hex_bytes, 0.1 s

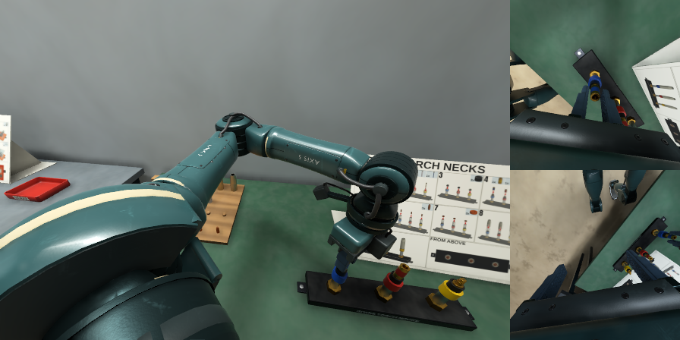R 326 148 -57, 0 100 0, -64 0 76, 110. L 188 349 208, 0 100 1, 85 -1 52, 23. Base. Head 50 32. Camera 489, 0 53 85, 100 0 0

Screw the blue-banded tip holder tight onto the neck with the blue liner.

8008008008008008000008008008007FF800809F03800800800800800
